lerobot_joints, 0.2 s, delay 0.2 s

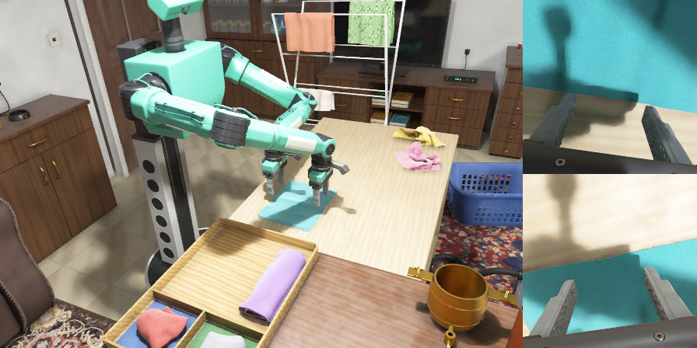R joints 89 12 -116 78 -85 64 -113, 630 -23 834, 0 0 -100, -4 -100 0, 70. L joints 59 18 -83 107 60 -95 85, 446 -15 834, 0 0 -100, -3 -100 0, 70. Torso joints 660. Base. Camera 1060 -1191 1668, -43 75 -51, 88 46 -7
{"right_j1.pos": 89.3, "right_j2.pos": 12.1, "right_j3.pos": -116.4, "right_j4.pos": 77.8, "right_j5.pos": -84.8, "right_j6.pos": 63.6, "right_j7.pos": -113.1, "right_grip.pos": 64, "left_j1.pos": 58.6, "left_j2.pos": 17.6, "left_j3.pos": -83.5, "left_j4.pos": 107.3, "left_j5.pos": 60.2, "left_j6.pos": -95.3, "left_j7.pos": 84.6, "left_grip.pos": 64, "t1.pos": 660.1, "forward.pos": 0.0, "left.pos": 0.0, "turn_left.pos": 0.0}

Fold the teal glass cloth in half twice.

{"right_j1.pos": 88.5, "right_j2.pos": 11.8, "right_j3.pos": -116.7, "right_j4.pos": 77.2, "right_j5.pos": -85.3, "right_j6.pos": 63.0, "right_j7.pos": -113.2, "right_grip.pos": 64, "left_j1.pos": 58.0, "left_j2.pos": 17.5, "left_j3.pos": -83.9, "left_j4.pos": 106.3, "left_j5.pos": 59.6, "left_j6.pos": -94.6, "left_j7.pos": 84.1, "left_grip.pos": 64, "t1.pos": 659.8, "forward.pos": 0.1, "left.pos": 0.1, "turn_left.pos": 0.0}
